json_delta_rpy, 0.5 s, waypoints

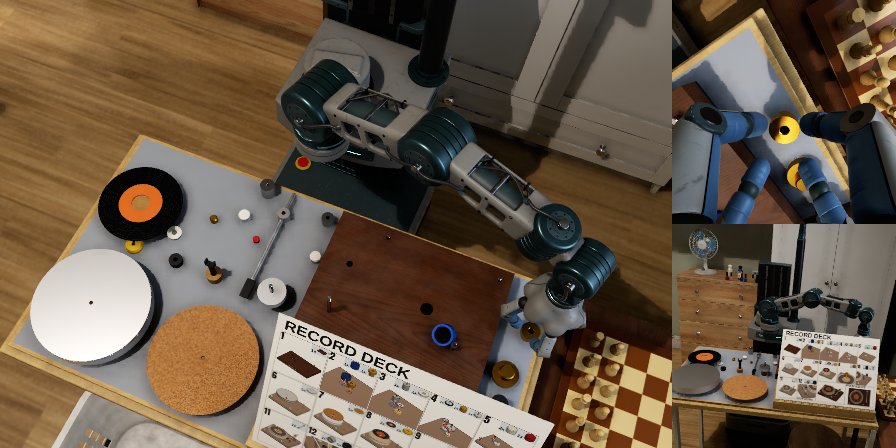R 379 549 846, 0 0 -100, 96 29 0, 48, tips 0 -34 157, 33 0 157, 0 33 157, -33 0 157. Base. Camera 907 370 2053, -41 -18 -89, -42 91 1

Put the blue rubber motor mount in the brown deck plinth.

{"arm": {"position": {"x": 33.7, "y": -61.7, "z": 34.8}, "rotation": {"roll": 0.1, "pitch": -0.1, "yaw": -5.8}, "grip": 0.35, "thumb": {"thumb_x": 0.0, "thumb_y": -3.9, "thumb_z": 0.0}, "index": {"index_x": 3.7, "index_y": 0.0, "index_z": 0.0}, "middle": {"middle_x": 0.0, "middle_y": 3.8, "middle_z": 0.0}, "ring": {"ring_x": -4.7, "ring_y": 0.0, "ring_z": 0.0}}}
